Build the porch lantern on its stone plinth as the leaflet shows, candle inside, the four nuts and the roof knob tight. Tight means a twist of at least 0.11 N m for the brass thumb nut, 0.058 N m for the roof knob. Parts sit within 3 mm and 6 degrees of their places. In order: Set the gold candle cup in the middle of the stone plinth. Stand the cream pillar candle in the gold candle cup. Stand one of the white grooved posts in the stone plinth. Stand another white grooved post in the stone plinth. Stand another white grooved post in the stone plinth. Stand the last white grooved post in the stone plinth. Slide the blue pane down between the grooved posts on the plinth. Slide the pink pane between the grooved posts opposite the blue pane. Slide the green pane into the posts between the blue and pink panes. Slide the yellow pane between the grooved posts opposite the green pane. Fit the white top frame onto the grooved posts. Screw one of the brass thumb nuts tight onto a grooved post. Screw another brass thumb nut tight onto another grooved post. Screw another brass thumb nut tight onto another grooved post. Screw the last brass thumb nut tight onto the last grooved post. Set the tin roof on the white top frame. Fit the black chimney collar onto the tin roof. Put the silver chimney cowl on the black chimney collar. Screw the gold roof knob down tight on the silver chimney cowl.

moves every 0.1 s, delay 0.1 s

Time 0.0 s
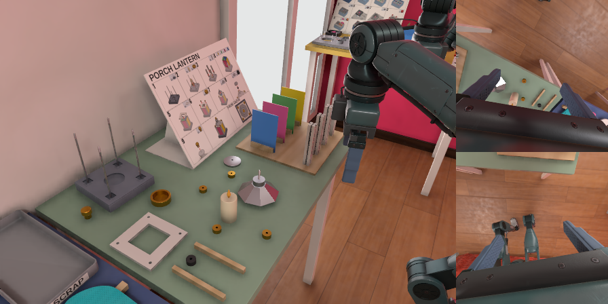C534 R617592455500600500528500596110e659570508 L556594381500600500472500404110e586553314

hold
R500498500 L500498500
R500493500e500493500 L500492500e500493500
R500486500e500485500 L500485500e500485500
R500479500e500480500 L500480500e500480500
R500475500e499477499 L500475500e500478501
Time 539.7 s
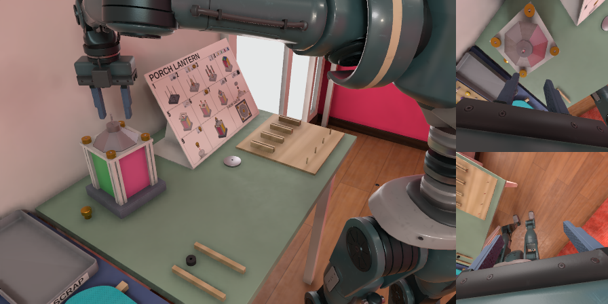C534 R646552476500600500599500515110e711530459 L438592421500600500600500501046e475519358

L505502492500501500500
L510505483500502500500
L515509477500504500500
L519512474500505500500
L521514473500504500500
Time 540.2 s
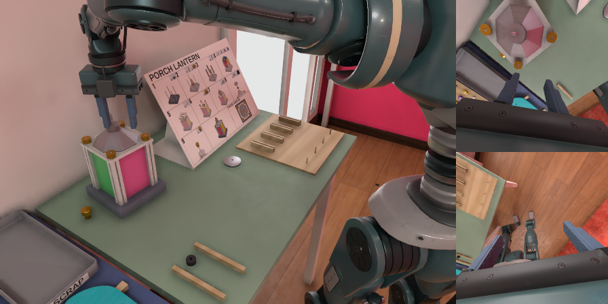C534 R646552476500600500599500515110e711530459 L444595413500600500600500497046e478515353

L521515474500504500500
L520516475500505500500
L520518475500505499500
L520519477500505499500e510496488
L521520478500505500500e509497490
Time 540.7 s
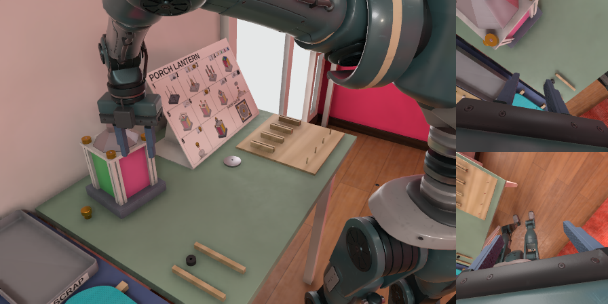C534 R646552476500600500599500515110e711530459 L455604399500600500599500488046e485508344

L520520479500505500500e507496492
L519521480499505500500e505497495
L519524481499506500500
L520528482500506500500
L519531482500506500500
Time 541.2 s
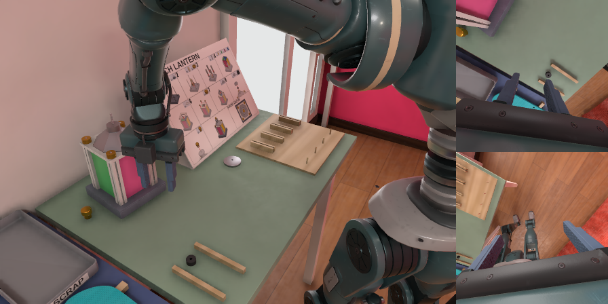C534 R646552476500600500599500515110e711531459 L466616388500600500597500477046e489507341

L518531482500506500500
L517530483500506500500
L516529485500505499500e491512505
L512525487500504499500
L509522490500503500503
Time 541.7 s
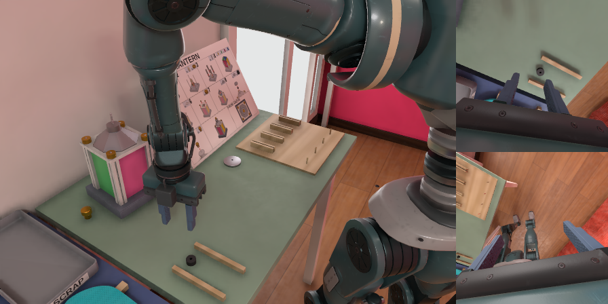C534 R645552476500600500599500515110e711530459 L476633379501600500594500467046e484511344

L509520492500503501500
L508518494500503500491
L507516495
L505514496500501500493
L503510498
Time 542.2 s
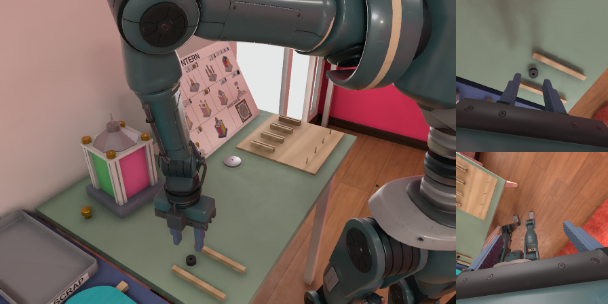C534 R645552476500600500599500515110e711530459 L480644375501600500593500463038e481518347

L502506499
L501503499
L500501500
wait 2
L500501500
L500504500
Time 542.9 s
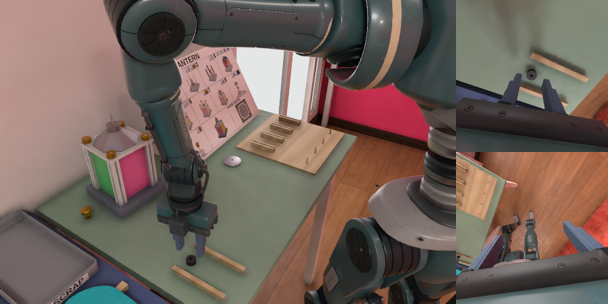C534 R646552476500600500599500515110e711530459 L481646374500600500593500462038e480521348

L499506500
L499506499500500500503
L500506500
L500506500500500500497
L499506499
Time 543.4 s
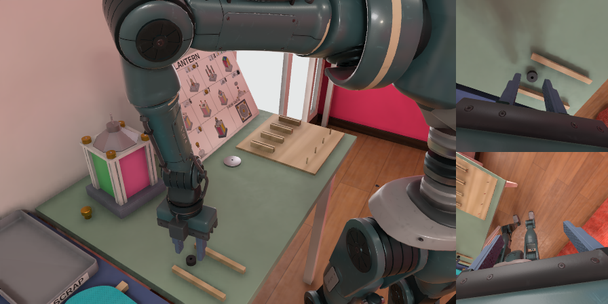C534 R646552476500600500599500515110e711530459 L480649374500600500593500462041e479523349

L499506500500500500496
L500506500
L500506500
L500507500e496505507
L500507500e495504509
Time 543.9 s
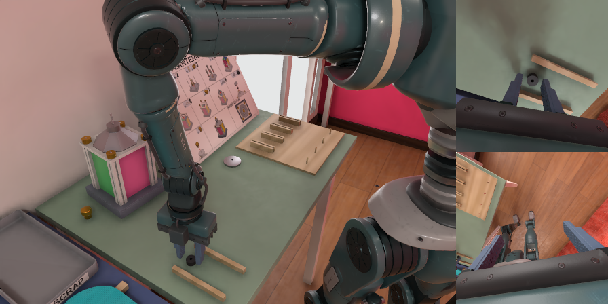C534 R646552476500600500599500515110e711530459 L480653374500600500593500462035e477526351

L500505499e496503508
L500503500e498502505
Le499501503
L500500500
hold
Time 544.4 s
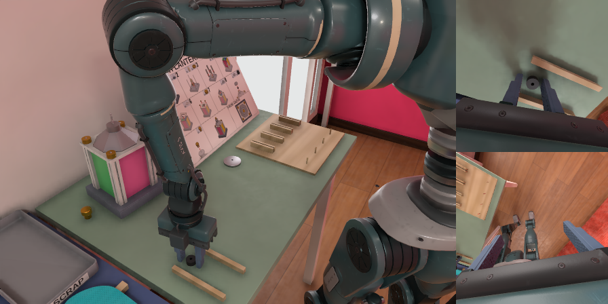C534 R646552476500600500599500515110e711530459 L480655374500600500593500462035e476528354

L500500500500500500478
hold
hold
hold
hold
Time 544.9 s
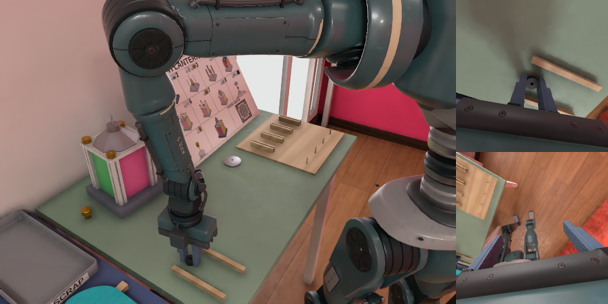C534 R646552476500600500599500515110e711530459 L480655374500600500593500462020e476528354

hold
L500498500500500500504
L500496500
L500492500
L500489501500499500500
L500486501
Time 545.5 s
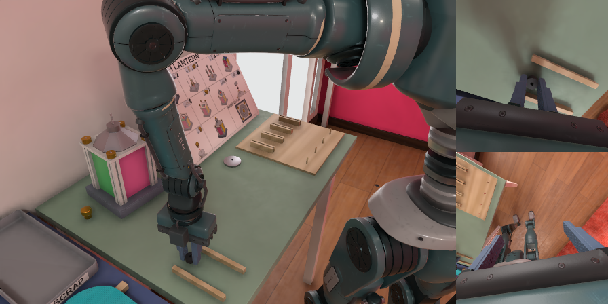C534 R645552476500600500599500515110e711530459 L480652374500600500593500462020e476526353

L499484501500499500500
L498481503500498500500
L496477506500497500500
L491472509500496500500
L488468512500496500500
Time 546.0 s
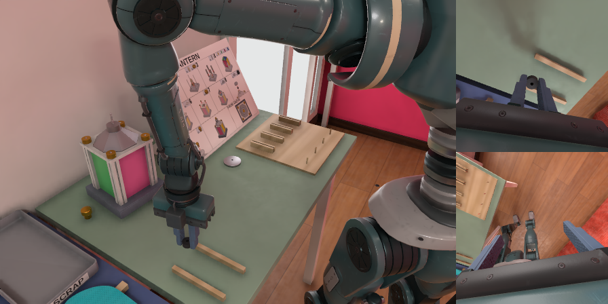C534 R646552476500600500599500515110e711530459 L479641376500600500594500466020e479517351

L485465515500495500500e512476493
L483462517500495500500e514480489
L483462519500495500500e514483489
L482463519500494500500e512488491
L482466518500494500500e509492492
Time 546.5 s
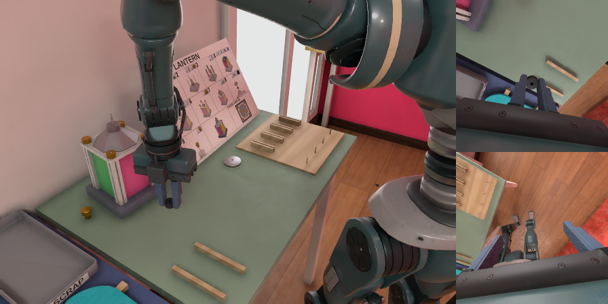C534 R646552476500600500599500515110e711530459 L470621385500600500597500476020e486504347

L482470518500494500500
L481472520500494500500
L481471523500495500500
L480470526500495500500
L479471527500494500500
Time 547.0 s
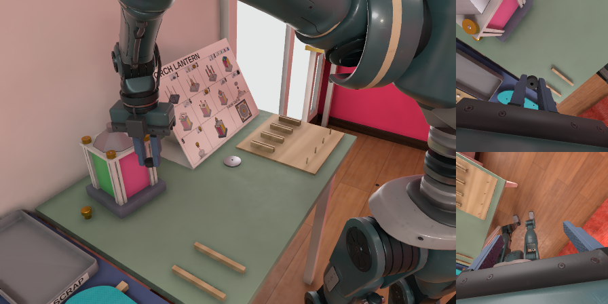C534 R645552476500600500599500515110e711530459 L460603397500600500599500486020e488502345

L479473527500494500500
L479476527500495500500
L480479527500495500500
L481483526500495500500
L483490522500496500500
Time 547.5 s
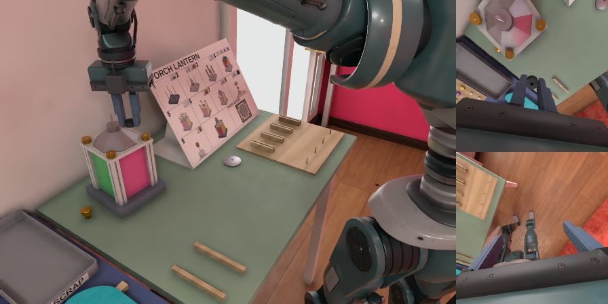C534 R646552476500600500599500515110e711530459 L448589412501600500600499497020e483505351

L484496519500497501500
L486499518501497501500
L487501517501497500500
L488501515500498500500
L489501514500498501500
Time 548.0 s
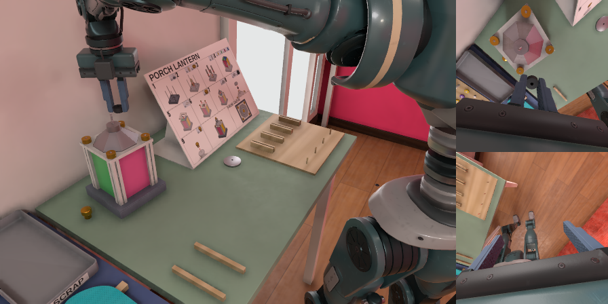C534 R646552476500600500599500515110e711530459 L440588422501600500600499503020e477511359

L489501513500498501500
L490502512500498500500
L490502512500498500500
L491503511500498500500
L492504509
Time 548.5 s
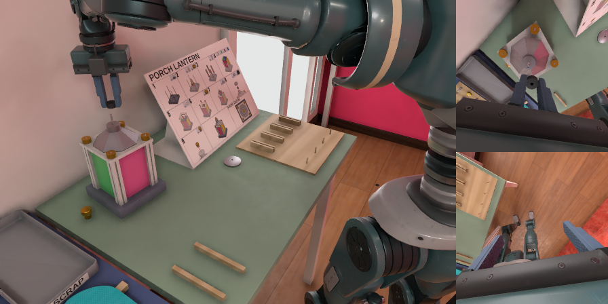C534 R645552476500600500599500515110e711530459 L434588429501600500600499507020e473518366

L494504508500499501500
L496503506
L498502504
L499502502
hold
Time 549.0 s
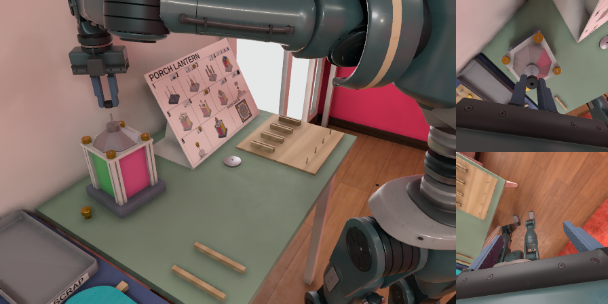C534 R646552476500600500599500515110e711530459 L432590432500600500600500508020e471523370

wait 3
L500501499
L500502499
L500503500
L501503500
L501503499
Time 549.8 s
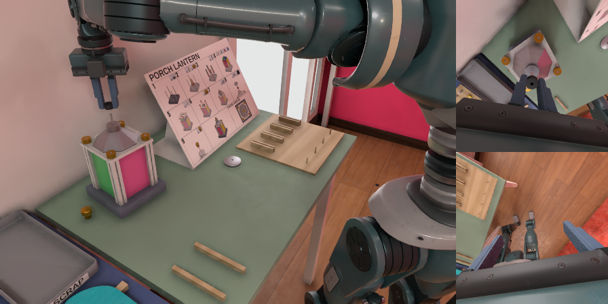C534 R646552476500600500599500515110e711530459 L432591432500600500600500508020e471524370

L500502499
L500502500
L500503500
L500503500
L500502500
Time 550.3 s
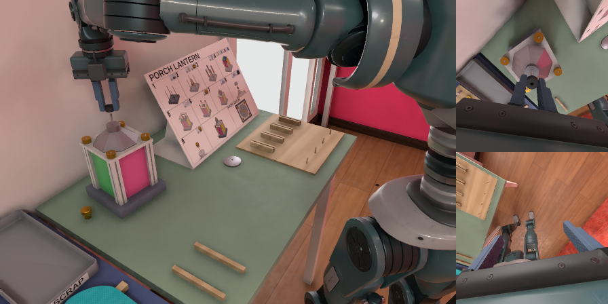C534 R646552476500600500599500515110e711530459 L432593432500600500600500508020e471524370

L499502499
hold
L500500500
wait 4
L500501501
hold
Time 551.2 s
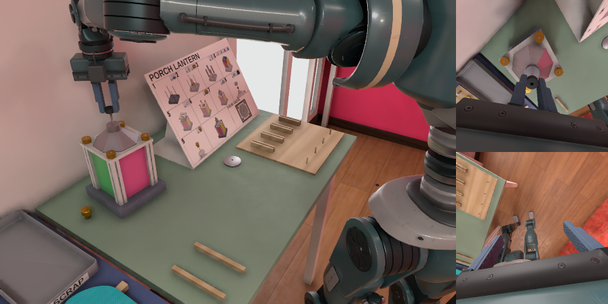C534 R646552476500600500599500515110e711530459 L432593432500600500600500508020e471524370

L500501500
L500501500
L500501500
L500502500
hold
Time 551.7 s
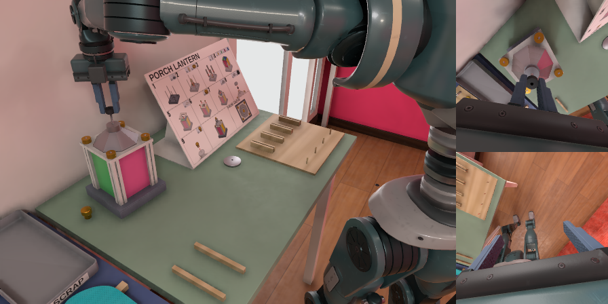C534 R646552476500600500599500515110e711530459 L432594432500600500600500508020e471524370

L500501499
L500501499
L500502500
L500502500
L500502500
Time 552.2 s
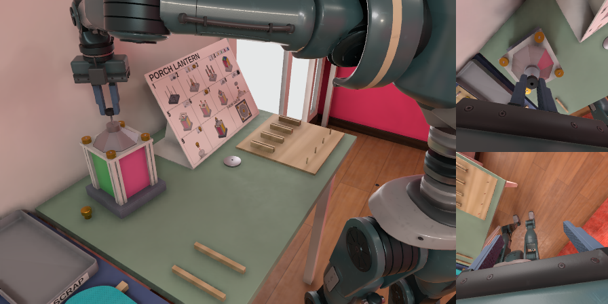C534 R646552476500600500599500515110e711530459 L432595432500600500600500508020e471524370

hold
hold
hold
L500502500
L500503500
L500504501
